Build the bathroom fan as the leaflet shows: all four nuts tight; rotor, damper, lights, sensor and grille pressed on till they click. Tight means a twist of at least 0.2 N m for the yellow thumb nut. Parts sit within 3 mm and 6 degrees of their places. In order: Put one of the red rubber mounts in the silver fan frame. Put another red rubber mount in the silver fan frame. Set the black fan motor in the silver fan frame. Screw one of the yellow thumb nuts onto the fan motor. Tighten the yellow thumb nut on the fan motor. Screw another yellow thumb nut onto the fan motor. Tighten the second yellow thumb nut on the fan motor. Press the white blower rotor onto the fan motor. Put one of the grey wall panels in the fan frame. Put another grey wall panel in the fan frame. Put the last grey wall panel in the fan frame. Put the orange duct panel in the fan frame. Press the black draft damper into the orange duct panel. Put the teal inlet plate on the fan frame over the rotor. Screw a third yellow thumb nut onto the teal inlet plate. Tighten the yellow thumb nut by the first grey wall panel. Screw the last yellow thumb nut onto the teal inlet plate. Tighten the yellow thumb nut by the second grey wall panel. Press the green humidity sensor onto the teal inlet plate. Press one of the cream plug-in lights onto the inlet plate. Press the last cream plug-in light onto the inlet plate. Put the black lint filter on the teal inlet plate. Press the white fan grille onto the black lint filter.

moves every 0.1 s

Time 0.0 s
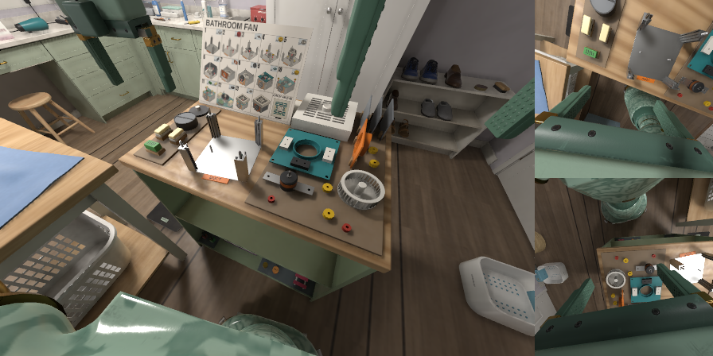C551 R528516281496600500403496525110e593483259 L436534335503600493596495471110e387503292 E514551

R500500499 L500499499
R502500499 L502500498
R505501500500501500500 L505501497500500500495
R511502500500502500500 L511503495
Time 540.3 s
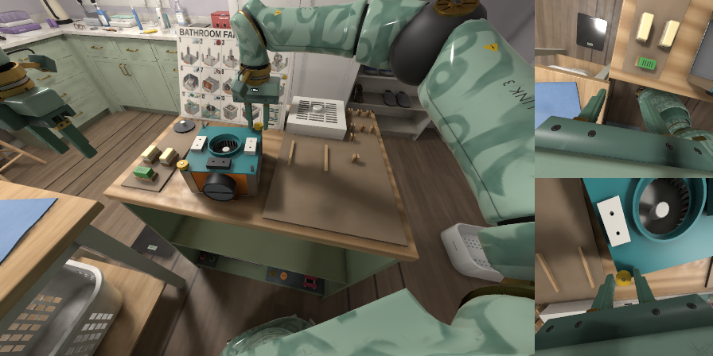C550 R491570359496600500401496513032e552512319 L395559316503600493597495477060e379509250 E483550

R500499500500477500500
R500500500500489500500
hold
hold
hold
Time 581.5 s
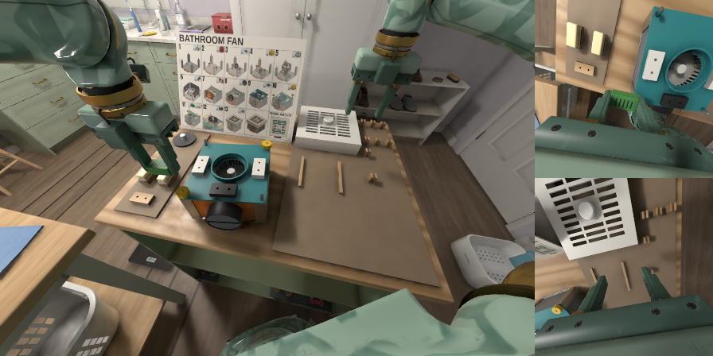C550 R557555352504600500598496478060e607515301 L448559304502600493598497483043e395497261 E483550

L546495491500497499500
L544496492500498499500
L540498494500498500500
L533499495500498500500
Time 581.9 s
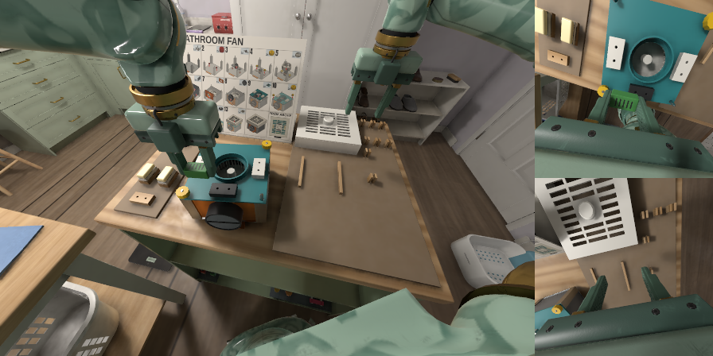C550 R557555352504600500598496478060e607515301 L465558301503600493599496486043e408492267 E483550

L525499496501498499500
L516500497
L508502498
L503502499
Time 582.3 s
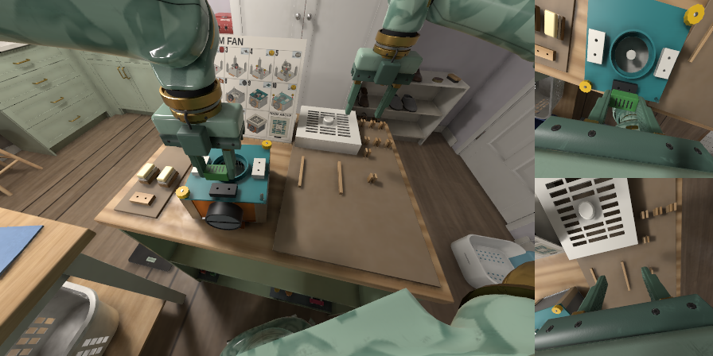C550 R557555352504600500598496478060e607515301 L474558300503600494599496489043e413491269 E483550

hold
hold
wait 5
L500503499
L499506499500500501500
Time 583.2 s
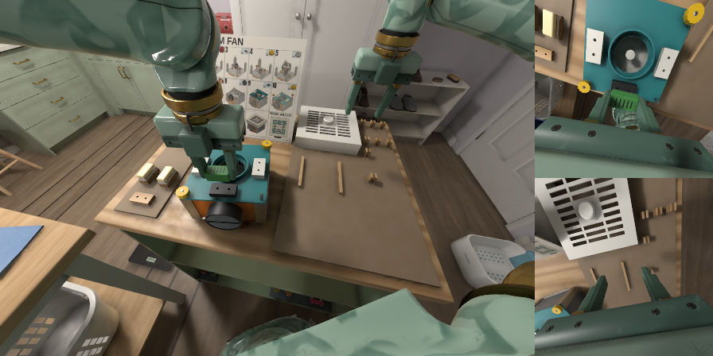C550 R557555352504600500598496478060e607515301 L475558300504600494599496488043e413492269 E483550

L499509499
L499510500
L499509500
L500508500
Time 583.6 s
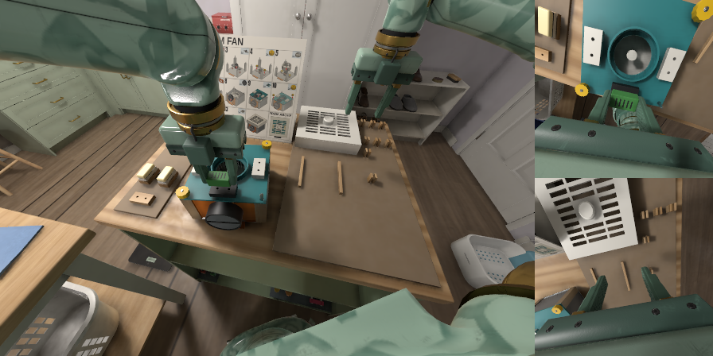C550 R557555352504600500598496478060e607515301 L474563300503600493599497488043e413493270 E483550

L500505499
L500503499
hold
hold
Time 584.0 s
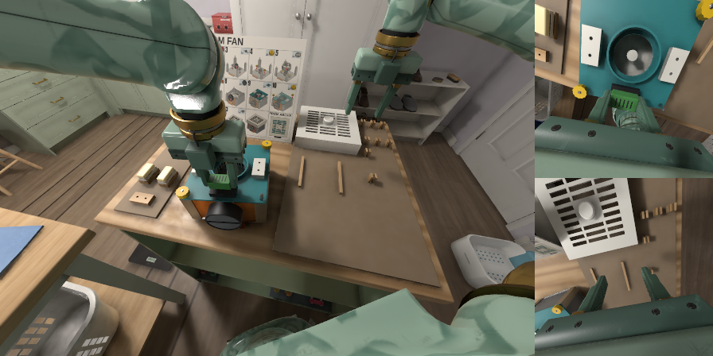C550 R557555352504600500598496478060e607515301 L474565300503600494599496488043e413494271 E483550

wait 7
L501500499
L501501499
L500502499
L500502499
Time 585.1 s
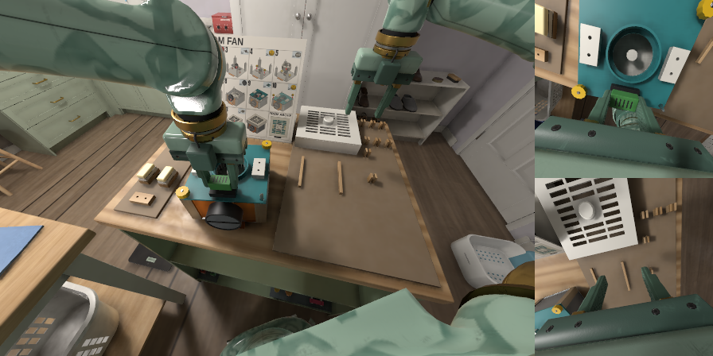C550 R557555352504600500598496478060e607515301 L474565300503600494599497488043e413494271 E483550

L500502499500500499500
L500503499
L500503499
hold
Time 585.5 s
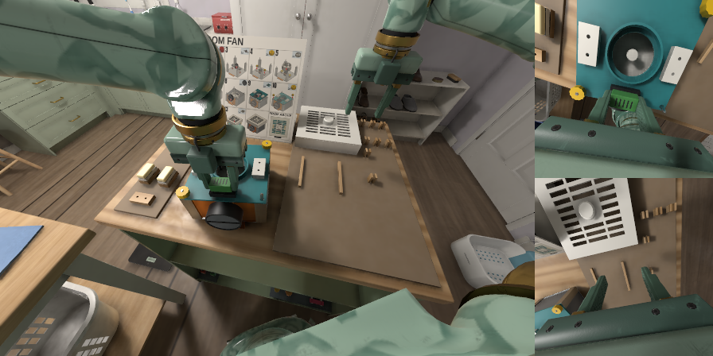C550 R557555352504600500598496478060e607515301 L474567299504600493599496488043e412495271 E483550

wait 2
L500500500
L500501500
L500502499
L500502499
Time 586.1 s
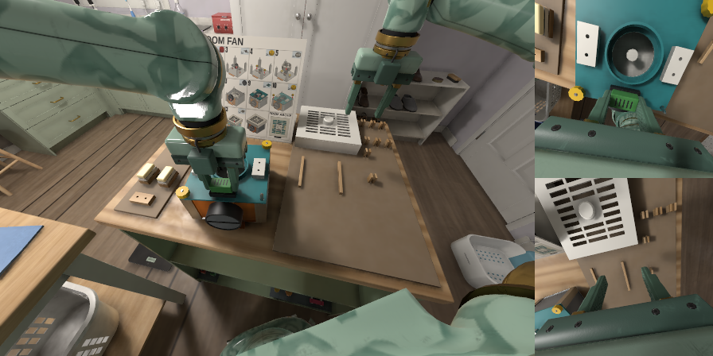C550 R557555352504600500598496478060e607515301 L474567299504600494599496488043e412496271 E483550

hold
hold
hold
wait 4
L500501500
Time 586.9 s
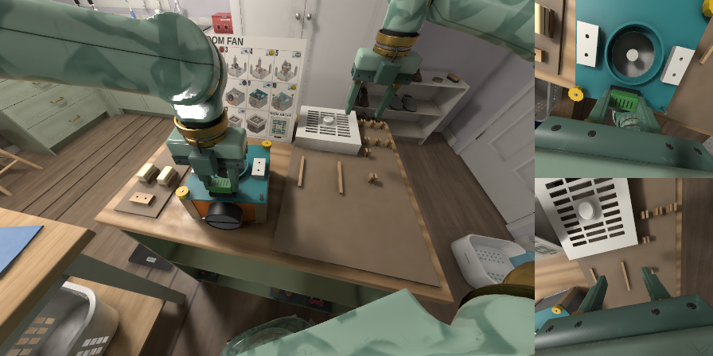C550 R557555352504600500598496478060e607515301 L474568299503600493599497488043e413496272 E483550

L500502500
L500504500
L499505500
L499507500
L499508500
L500510501
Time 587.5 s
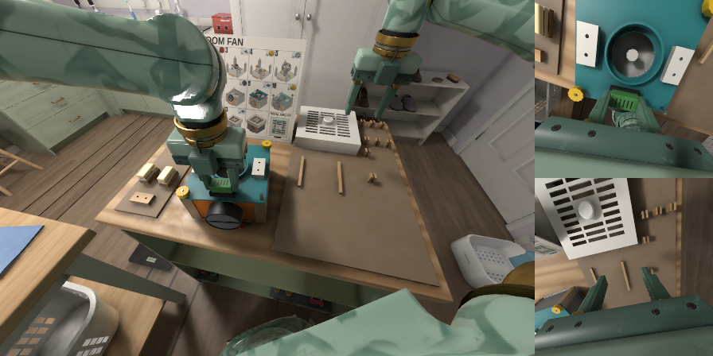C550 R557555352504600500598496478060e607515301 L474568300503600494599496488043e412496272 E483550

L500511501
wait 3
L500510501
L500508501
L500507501
L499505501
L499503501
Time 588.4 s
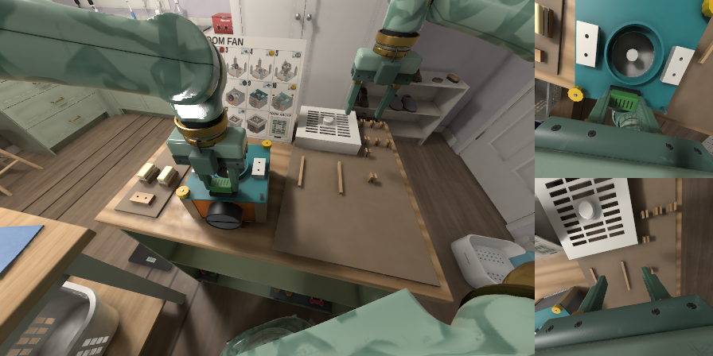C550 R557555352504600500598496478060e607515301 L475568300503600493599496488043e413496272 E483550

L499501501
hold
L499500501
L499499501
hold
L500498500
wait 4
L500497501
hold
hold
